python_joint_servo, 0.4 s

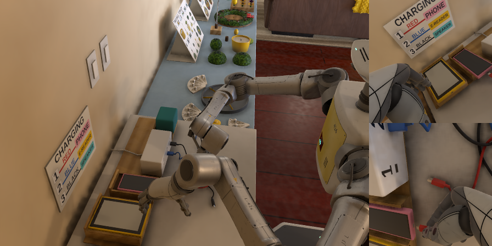R joints 65 33 -66 99 -132 52 28, 630 115 856, 60 79 -12, -2 -14 -99, 0, tips 18 49 134, 17 68 135, 7 48 67, -11 47 60. L joints 53 79 -38 125 74 -77 54, 602 319 1005, -9 -8 -99, -99 10 9, 104, tips 9 10 133, 25 -112 135, 7 -113 135, -11 -113 131. Torso joints 631. Base. Camera 461 921 1805, 12 -77 -63, -98 -17 2
right.servo_j([1.130, 0.571, -1.150, 1.726, -2.302, 0.899, 0.490])
right.gripper.move(0.000)
right.move_thumb(0.018, 0.049, 0.134)
right.move_index(0.017, 0.068, 0.135)
right.move_middle(0.007, 0.048, 0.067)
right.move_ring(-0.011, 0.047, 0.060)
left.servo_j([0.930, 1.378, -0.659, 2.174, 1.284, -1.345, 0.946])
left.gripper.move(0.104)
left.move_thumb(0.009, 0.010, 0.133)
left.move_index(0.025, -0.112, 0.135)
left.move_middle(0.007, -0.113, 0.135)
left.move_ring(-0.011, -0.113, 0.131)
torso.move(0.631)
base.move(0.000, 0.000, 0.000)

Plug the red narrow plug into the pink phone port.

right.servo_j([1.127, 0.566, -1.146, 1.696, -2.291, 0.881, 0.479])
right.move_thumb(0.020, 0.060, 0.130)
right.move_index(0.019, 0.055, 0.131)
right.move_middle(0.007, 0.049, 0.067)
